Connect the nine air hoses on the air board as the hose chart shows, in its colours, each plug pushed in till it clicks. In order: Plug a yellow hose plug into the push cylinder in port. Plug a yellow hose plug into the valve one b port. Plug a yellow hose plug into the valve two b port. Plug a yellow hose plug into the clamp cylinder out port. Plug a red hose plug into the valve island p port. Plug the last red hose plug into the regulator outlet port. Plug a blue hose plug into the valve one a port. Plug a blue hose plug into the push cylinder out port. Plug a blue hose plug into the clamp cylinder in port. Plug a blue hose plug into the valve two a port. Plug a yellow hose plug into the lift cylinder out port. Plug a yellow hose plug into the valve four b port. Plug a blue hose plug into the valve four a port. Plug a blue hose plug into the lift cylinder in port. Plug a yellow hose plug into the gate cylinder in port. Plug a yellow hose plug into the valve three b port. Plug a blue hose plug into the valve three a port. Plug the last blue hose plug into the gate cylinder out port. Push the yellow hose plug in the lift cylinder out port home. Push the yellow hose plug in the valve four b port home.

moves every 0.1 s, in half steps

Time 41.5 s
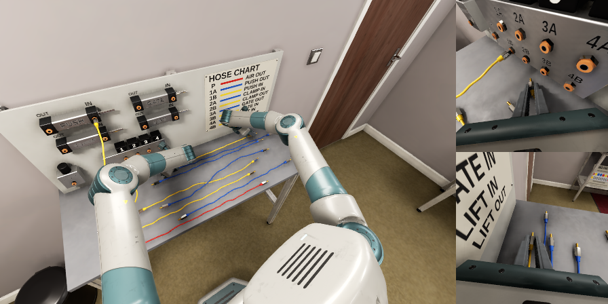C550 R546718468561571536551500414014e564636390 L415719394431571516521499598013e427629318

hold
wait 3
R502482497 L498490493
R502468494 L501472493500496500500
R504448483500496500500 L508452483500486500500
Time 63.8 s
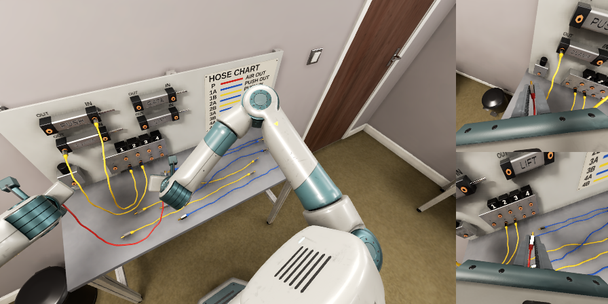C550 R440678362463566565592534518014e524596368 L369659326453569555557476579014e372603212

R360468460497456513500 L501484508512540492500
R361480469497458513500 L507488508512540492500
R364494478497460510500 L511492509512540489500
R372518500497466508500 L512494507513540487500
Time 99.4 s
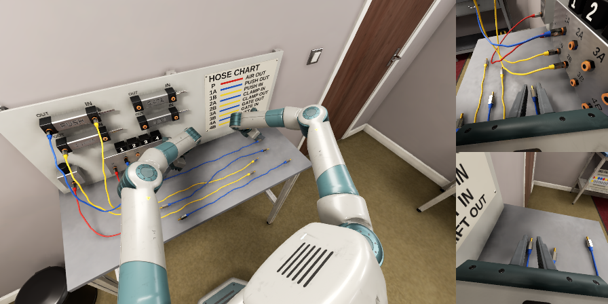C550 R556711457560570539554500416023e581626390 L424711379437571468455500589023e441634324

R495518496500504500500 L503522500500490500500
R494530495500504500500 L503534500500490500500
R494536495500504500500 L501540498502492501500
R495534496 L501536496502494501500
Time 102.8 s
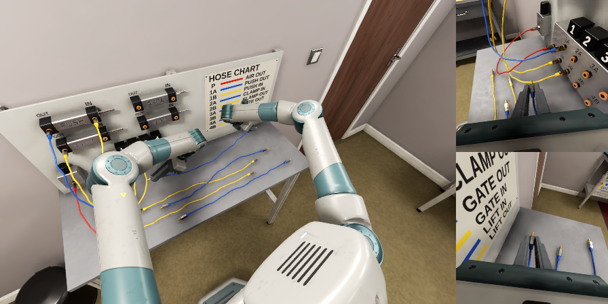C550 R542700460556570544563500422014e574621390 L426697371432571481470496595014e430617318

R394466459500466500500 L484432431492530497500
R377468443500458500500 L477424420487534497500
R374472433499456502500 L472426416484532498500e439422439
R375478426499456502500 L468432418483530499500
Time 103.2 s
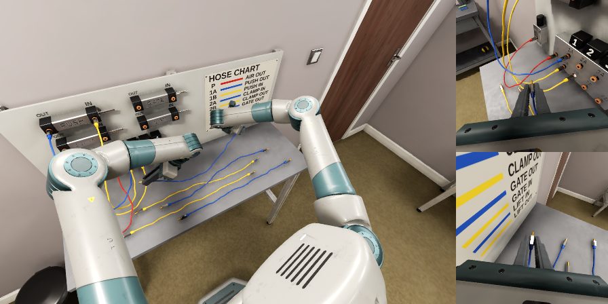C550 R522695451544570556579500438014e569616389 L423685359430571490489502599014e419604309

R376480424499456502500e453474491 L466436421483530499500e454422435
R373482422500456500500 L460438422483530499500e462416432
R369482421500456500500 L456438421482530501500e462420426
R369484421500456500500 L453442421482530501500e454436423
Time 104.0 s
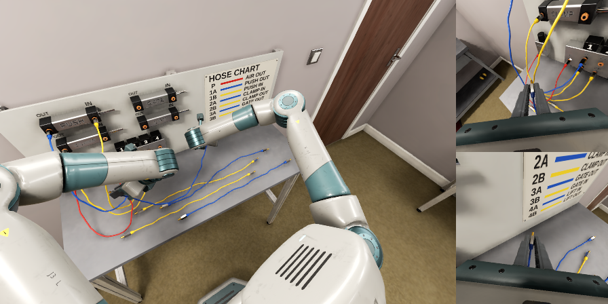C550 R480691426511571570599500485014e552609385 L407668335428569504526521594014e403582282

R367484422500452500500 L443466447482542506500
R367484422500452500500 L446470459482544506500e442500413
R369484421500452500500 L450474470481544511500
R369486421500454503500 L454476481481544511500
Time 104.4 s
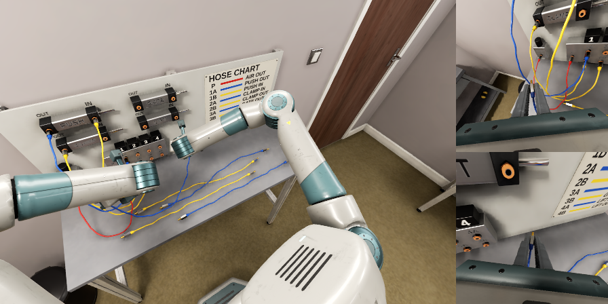C550 R458688413492571570599499512014e542608381 L398663328428568515547532582014e394580267

R369488421500454503500 L459478488482544513500
R372490421499456502500 L464480494482544516500
R374490420500458500500 L467482497482542516500
R374492417500462500500 L467484499483542518500
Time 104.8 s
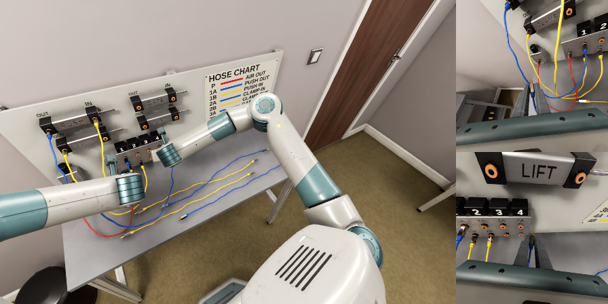C550 R437687400475571566594500535014e532608377 L392660327427564526562544565014e389580256

R375496416502466501500 L468488498482542519500e468520444
R384496415500472503500e420510456 L473490496485540519500e460536445
R399498422500480503500 L477490494488536518500e458546446
R424498442499488502500 L483488496492528514500e468536457
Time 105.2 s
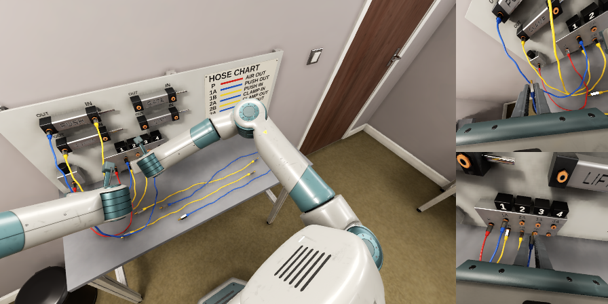C550 R418687387466570562587500548014e519609370 L387659327428559537569556546014e383584247

R449502464 L491486498494518511500e480522471
R474502482 L499486502498510506500
hold
hold
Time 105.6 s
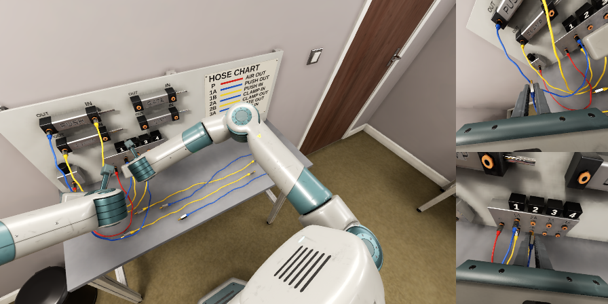C550 R414687383465571561587500550014e514610367 L386658327429558540570559540014e381586243

R501498498
hold
hold
hold
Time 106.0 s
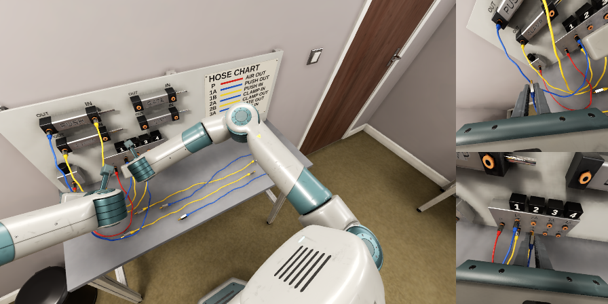C550 R413688383465571561587500550014e514610366 L386658327429558540570559540014e381586242

hold
R506498502 L506498499
R508498503 L507498501
hold
hold
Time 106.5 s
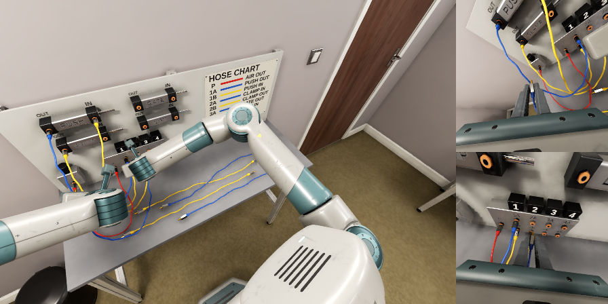C550 R414688384465571561587500550014e514610367 L386658327429558540570559540014e381586243

R504498498
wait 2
R493496509
R484496520
R480496528
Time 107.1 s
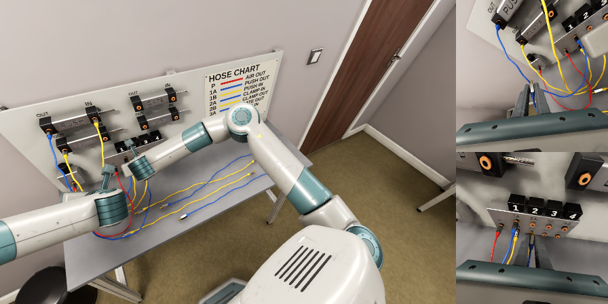C550 R413687385465571561587500550014e514611366 L386658327429558540570559540014e381586243

R483496528
R487496523502498501500
R492496517
R494496513
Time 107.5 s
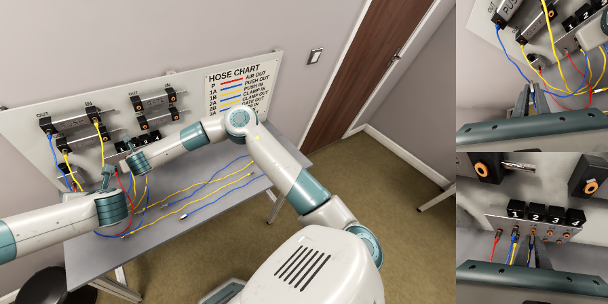C550 R410687389464571561586500550014e513612366 L386658327429558540570559540014e381586243

R496496512
hold
hold
hold
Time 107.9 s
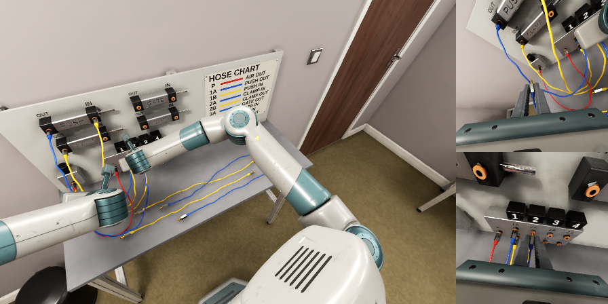C550 R409687390464571561586500551014e512613366 L386658327429558540570559540014e381586243

hold
R496498512
R491498521
R487498526
R487498526
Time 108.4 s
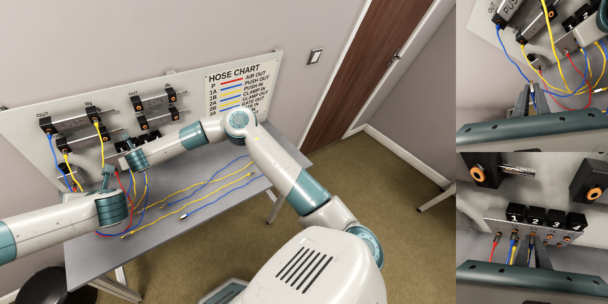C550 R408687391465571561586500550014e512613366 L386657327429557540570559541014e381586243

R488500524
hold
hold
hold
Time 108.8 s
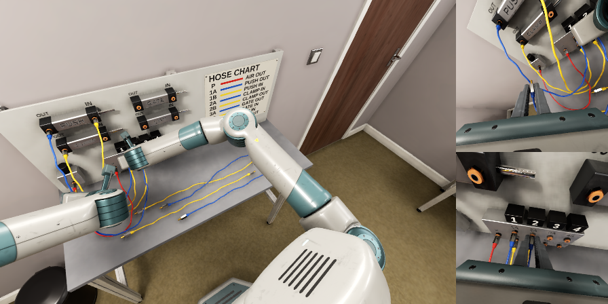C550 R408687392465572560586500550014e511614365 L387657327429557540570559541014e381587243

R494498513
R495498509503500502515
R497498508503500502513
hold
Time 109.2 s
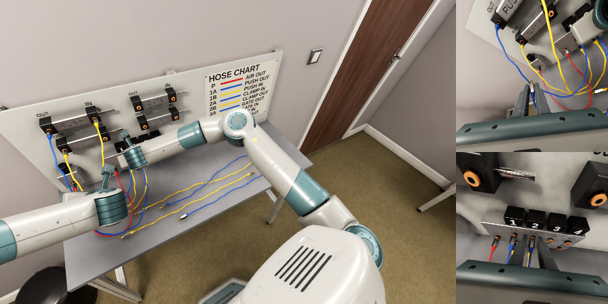C550 R406688394465571561586500550027e511614365 L386658328429558540570559540014e381587243

hold
R509490492
R514480483
R521468471 L504494501
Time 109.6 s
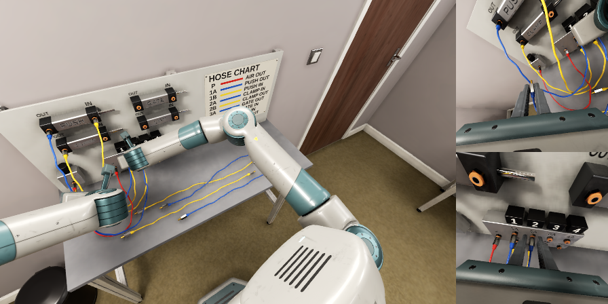C550 R408686392464571561586500550027e512613366 L386657327429558540570559541014e381586243

R538448456 L508488506
R559436452 L518478512
R586444472500498500500 L542462528
R608466499500496500500 L564450548
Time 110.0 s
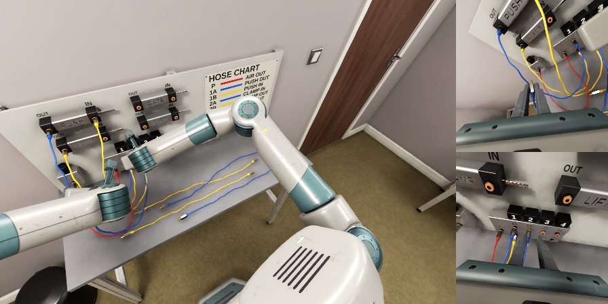C550 R417677386464570561586500551027e518605368 L389654330429558540570558541014e383584245

R617494530 L580442566
R619518546 L587442580e569448590
R617532552 L585446589
R616538547498504499500 L579450596
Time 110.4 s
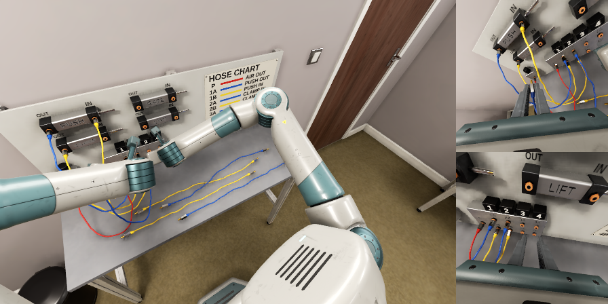C550 R436680393463570561585500552027e535602376 L402645343429558540570559540014e393576259

R620540529500514500500 L563462607
R625540513500522500500 L541478612500502500500
R630538507500532500500 L504506611
R630532507500538500500e544508515 L471532600
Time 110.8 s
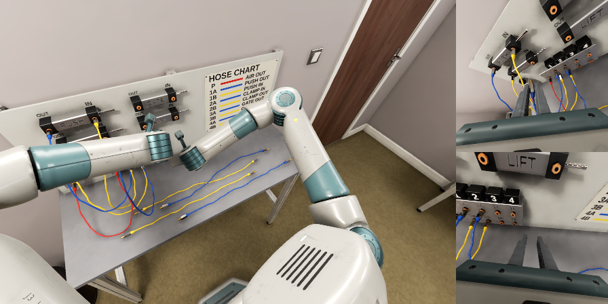C550 R456687397470570565591501541027e547605382 L408642361429558539570559540014e402574273

R626530509500540497500 L444548580
R616526505500538497500 L431554560
R592520504500530497500 L439544538
R566514501501522498500 L454532525
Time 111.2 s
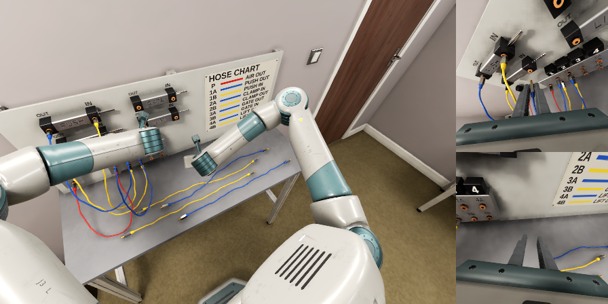C550 R473691398483570569597500523027e553606384 L398651372429558540570559540014e400582279

R538508500 L473516512
R518502499500506500500
R507500498
hold
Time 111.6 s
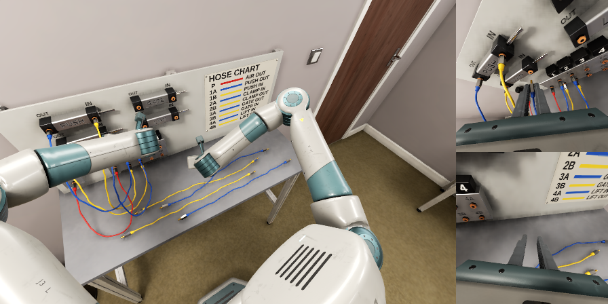C550 R477692398486570570598500519027e555607385 L395652373429558540570559540014e399584279

hold
hold
hold
hold
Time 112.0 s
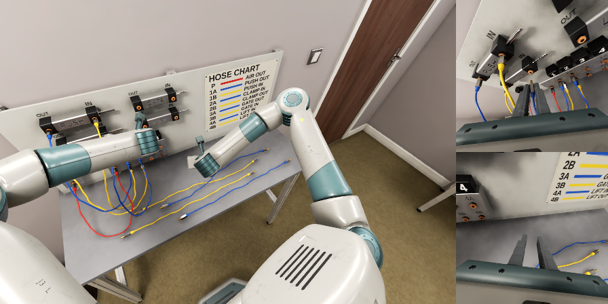C550 R477692398486570570598500519027e555607385 L395652373429558540570559540014e399584279

R498498496
hold
L500498497
hold
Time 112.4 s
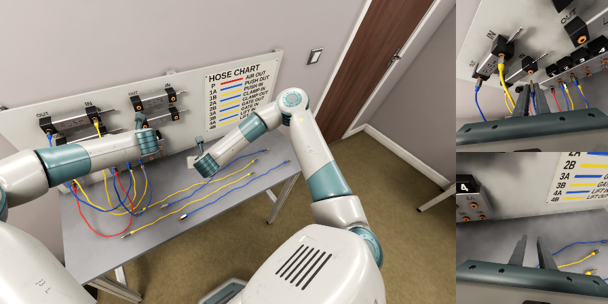C550 R476692398486570570598500519027e554607384 L395652373429558540570559540014e399584279

hold
hold
L496500512
L490500525500498500500
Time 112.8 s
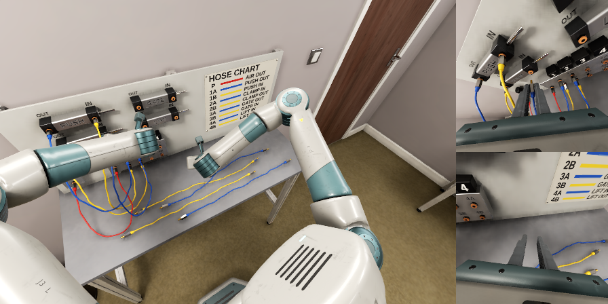C550 R476692398486570570598500519027e554607384 L395652374429558540570559540014e399584279

L487500533
L486498530
L490498523
L492498517
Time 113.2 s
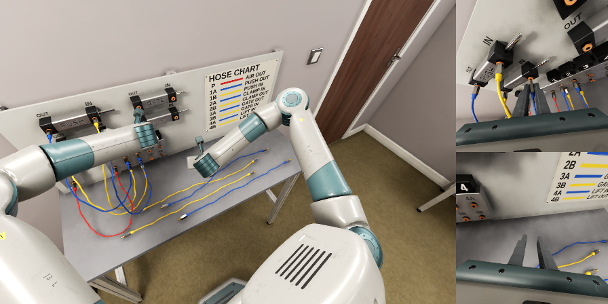C550 R476692398486570570598500519027e554607384 L392653379429558539570559541014e400586282

L493498512
R501498498 L494498511
hold
L498500506
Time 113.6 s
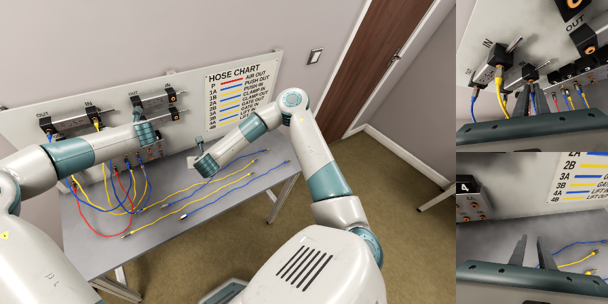C550 R476692398486570570598500519027e554607384 L391652380429558539570559541014e400587283

hold
hold
hold
hold
L495500509
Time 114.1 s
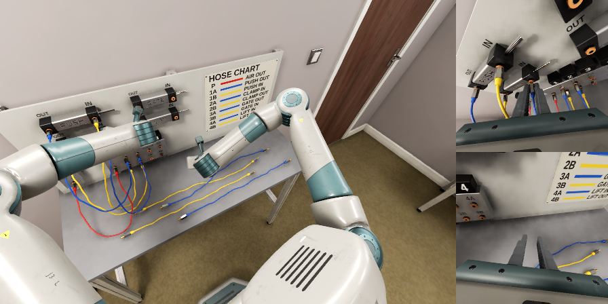C550 R476692398486570570598500519027e554607384 L391652380428558539570559541014e400587283

L492500517
L488500521
L487500523
L487500520
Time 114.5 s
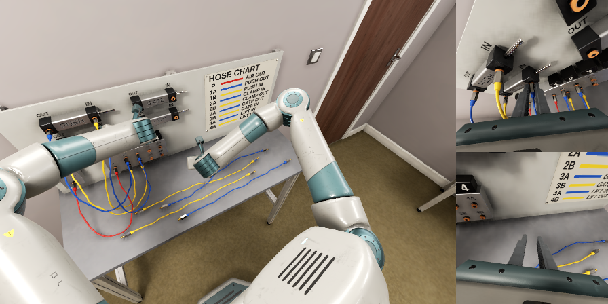C550 R476692398486570570598500519027e554607384 L390652382429559538570559540015e401588284

L490500515
hold
hold
L494500511
L497500507502502501515
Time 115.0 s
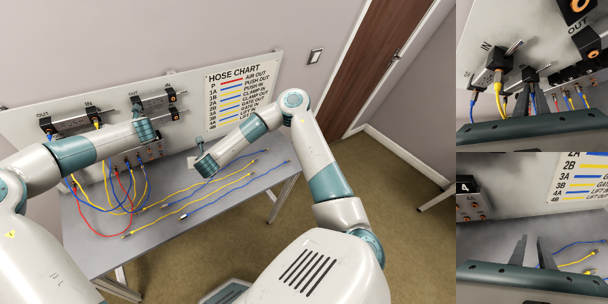C550 R476692398486570570598500519027e554607384 L390652382429559538570559540014e401588285

L497500507502502501513
hold
hold
R505494494 L507490488e501494498
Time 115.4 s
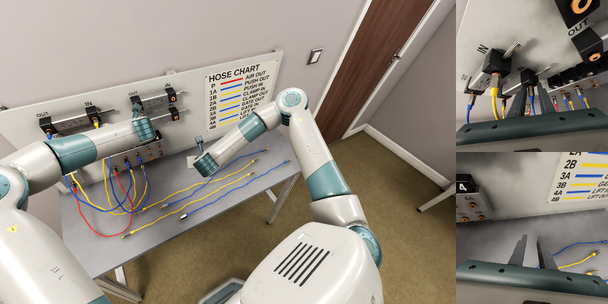C550 R476692399486571570598500519027e554607385 L389653384429558539570559540027e401588285

R513498493500504500500 L519480482503498500500e507486498
R524506496500506500500 L536470475504494498500
R540514498500510500500 L557456466505484497500
R550516501500514500503 L572446458505472494503
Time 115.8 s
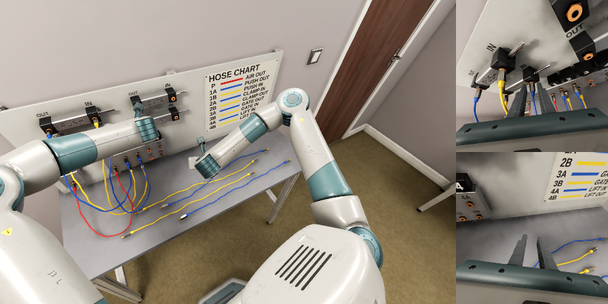C550 R479693398488570570599500517027e555607385 L394649380428558538569558543027e403584284

R556516501500518500500 L575444457507462491500
R554516502500518500494 L566450458509456489494
R554516502500520500500 L556462462509454489500
R556518504500520500500 L549472465509454489500
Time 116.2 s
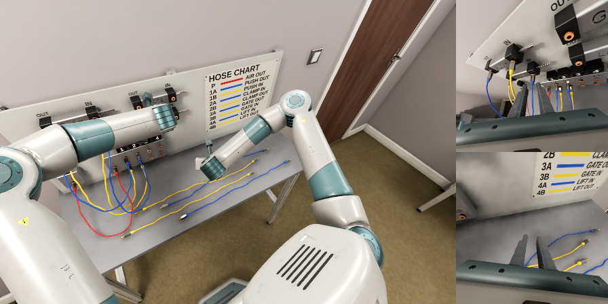C550 R488696399495571571600501507024e558610386 L405641374424561524561552561024e411579288

R562518503501524498500 L543488465512454489500
R568520501501528498500 L540504463513454490500e546492532
R577522500501536498500 L536530457515454491500e543492526
R582524499500540500500 L531550448517456491500e530502524
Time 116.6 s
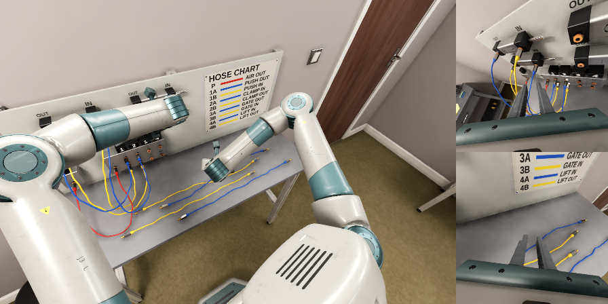C550 R498699400506570571600500492024e561613387 L412641369424564509546543578024e419577293

R585524499500544500500 L524574438517456491500
R581522498500546500500 L516592428519456492500
R574520497500546500500 L511604419518456494500
R567518497501544498500 L507608414518456494500
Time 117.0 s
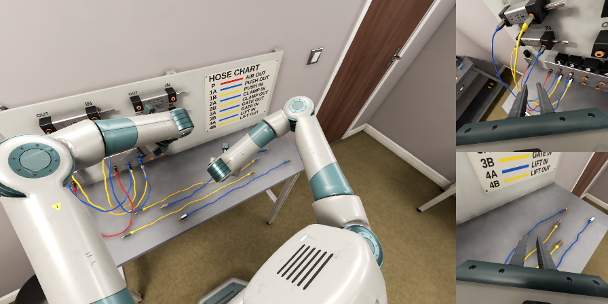C550 R512704400523571567594501467024e564617388 L415655359426567497526533591024e418581296

R561514497501542498500e505518504 L504610408517456495500
R557512496501542498500 L502608407518454497500
R554510497500540500500 L500606408518454499500
R551510497500540500500e502504501 L498606409518454499500e468556508
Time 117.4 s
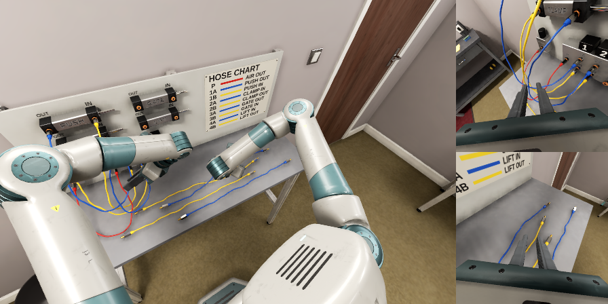C550 R521706400538570560584500446024e565620389 L416673344429569486503523597024e412590297

R549510496500538500500e498492499 L494608411517456501500
R545510495500536500500e498492499 L491610411517456501500
R542510492500534500500e500504500 L487610413519456502500
R539510493500534500500e506512502 L484610418517456504500
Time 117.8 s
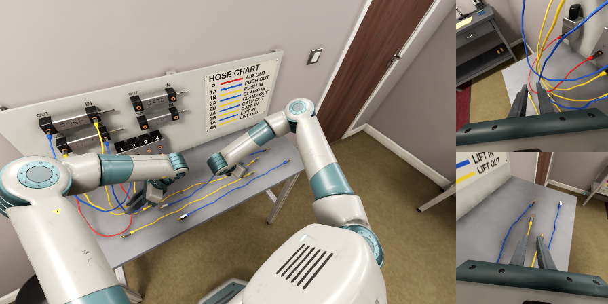C550 R529708400550570551571500430024e566619389 L415691330433570476478512597024e407599298

R542510492500532500500 L478606429517456504500
R543510494500530500500 L476600440516460505500
R542508495500524500500 L474576462513468506500
R535504497500518500500 L475550480510478503500e475550490
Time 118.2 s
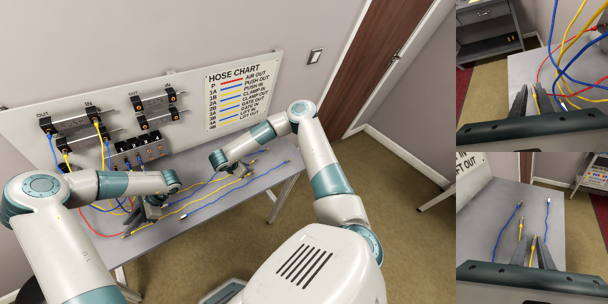C550 R535710399558570541558500419024e569621390 L411708320437571468457503590024e401610297

R524502499 L482524493506488502500e481538492
R511500499500506500500 Le488520493
R504498498
hold
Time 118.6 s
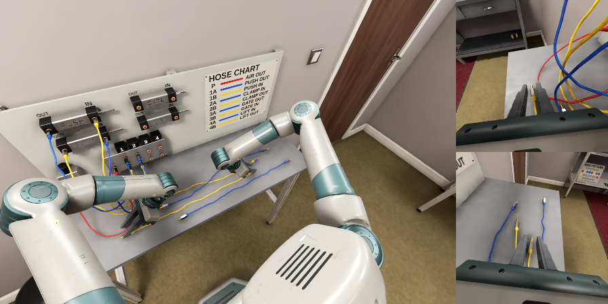C550 R538711399560571538554500416024e571622390 L409711320438571466452500588024e399614296

hold
hold
R501510496 L498510496500496500500
R502522494 L497522495500494500500
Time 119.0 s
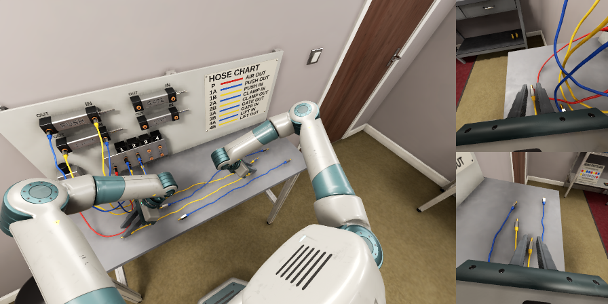C550 R538711399560571538554500416024e571622390 L408712320439571465451500587024e399614296

R501534496500502500500 L498536493500494500500
R500538497 L498540493500494500500
R500536497 L499538494
R501530496 L501532496
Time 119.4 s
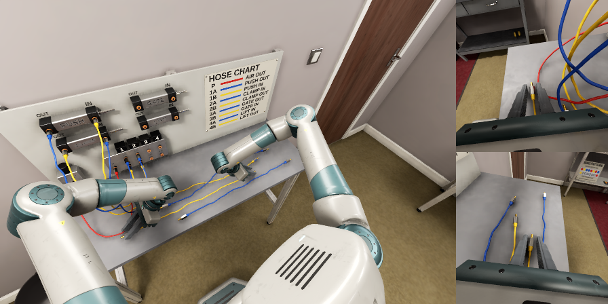C550 R539718399560571538553500415024e570626390 L408718319440571463448500585024e399619297

R500518497
R500510497 L502512497
hold
hold
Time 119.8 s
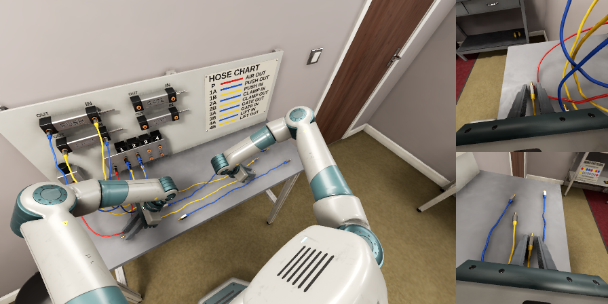C550 R539719399560570538553500415024e569628390 L408719319439570463448499585024e399621297

R498502499500500500500
R498502499500500500476 L501510496500500497476
hold
L502510494
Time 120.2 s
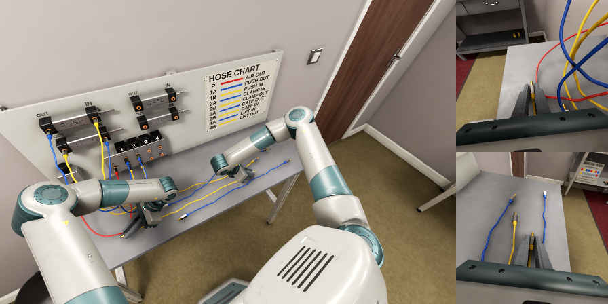C550 R539719399561570538553500415014e569628390 L408719319438570464448498585015e400621298

hold
R500498500 L502506494
R498484499 L505490494498502493500
R493464502500496500500 L508470496498506493500
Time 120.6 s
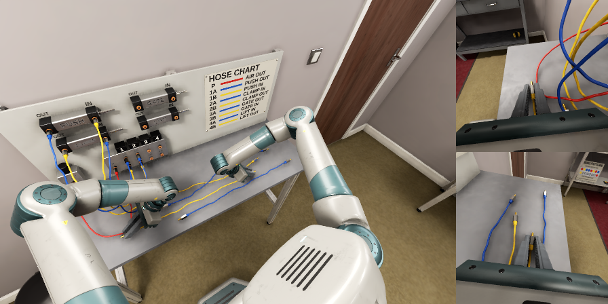C550 R538719399560570538553500415014e569628390 L408718319439570464448499586014e399620297

R482442516500484500500 L512444494498516496500
R471430530500472500500e499446494 L514422496500528500500
R463438540500464500500 L514418498500538500500
R459456542500458500500 L509424505500542500500
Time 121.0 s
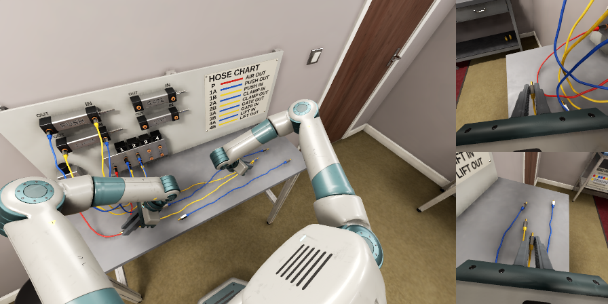C550 R534709404554570546565500424014e570620390 L410707319435571474463500593014e399612295

R457472535500456500500 L503428512500544500500
R453480529502454501500 L497424520499544502500
R449484516502456501500 L495410529499544502500
R442486505500456500500 L491398537500544500500e498420455
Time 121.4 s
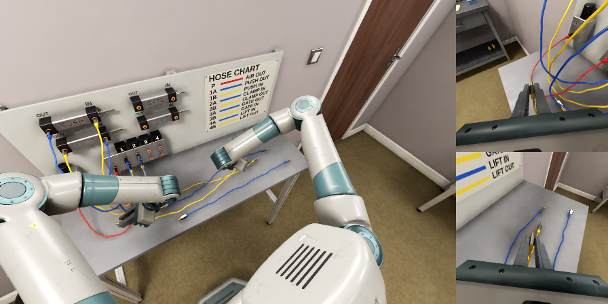C550 R526706408541570558582500443014e570616389 L410694323430571491487500599014e398601290

R428482497500456500500 L492388545500544500500
R417478492500456500500 L493386548500544500500
R421476493500462500500 L495402542500538500500
R434478493500472500500 L498424532502528501500
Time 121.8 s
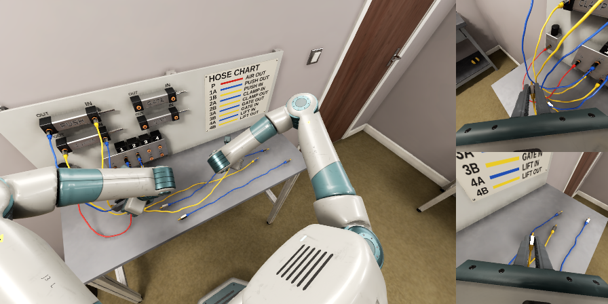C550 R513703408526570566593500463014e566613388 L409677330430571507511500599014e398588281

R460484496502484501500 L501454518502516501500
R480490497502492501500
hold
R500498497500498500500 L500496500500502500500
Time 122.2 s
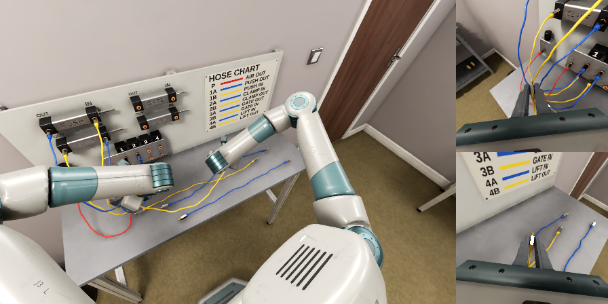C550 R509701407523570568595500468014e564612387 L409673332430571511515500599014e397585278

hold
hold
R501498498
R491494498500496500500 L503490502500504500500
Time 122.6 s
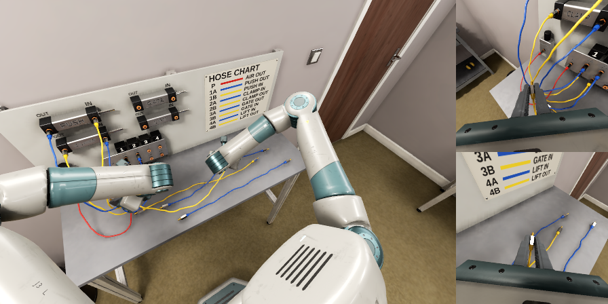C550 R509701407522570568595500469014e564612387 L408673332431571511516500599014e397585278

R474488497500490500500 L505474509500510500500
R445478495500480500500 L505452522500520500500
R411470493500470500500e458478489 L507428533500532500500e497464459
R382466490500460500500e446476485 L508418542500540500500e493460448
